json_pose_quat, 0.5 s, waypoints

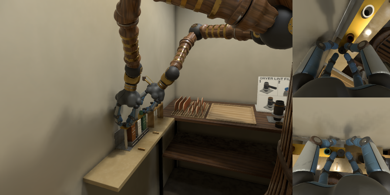R 722 -122 162, 66 6 -75, -47 -75 -47, 50, tips 0 -35 179, 34 0 179, 0 35 179, -35 -1 179. L 711 129 160, 24 0 -97, -27 -96 -7, 34, tips 0 27 179, 27 0 179, 0 -26 179, -27 0 179. Base. Camera 201 961 552, 40 -88 -27, -91 -41 -4
{"right": {"position": [0.722, -0.122, 0.162], "rotation": [0.150, -0.879, 0.321, -0.319], "gripper": 0.050, "thumb": [0.000, -0.035, 0.179], "index": [0.034, 0.000, 0.179], "middle": [0.000, 0.035, 0.179], "ring": [-0.035, -0.001, 0.179]}, "left": {"position": [0.711, 0.129, 0.160], "rotation": [0.019, -0.983, 0.138, -0.121], "gripper": 0.034, "thumb": [0.000, 0.027, 0.179], "index": [0.027, 0.000, 0.179], "middle": [0.000, -0.026, 0.179], "ring": [-0.027, 0.000, 0.179]}, "base": [0.000, 0.000, 0.000]}

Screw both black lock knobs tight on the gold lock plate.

{"right": {"position": [0.714, -0.122, 0.179], "rotation": [0.143, -0.887, 0.303, -0.318], "gripper": 0.044, "thumb": [0.000, -0.031, 0.179], "index": [0.032, 0.000, 0.179], "middle": [0.000, 0.031, 0.179], "ring": [-0.031, 0.000, 0.179]}, "left": {"gripper": 0.033, "index": [0.026, 0.000, 0.177], "middle": [0.000, -0.027, 0.179]}}
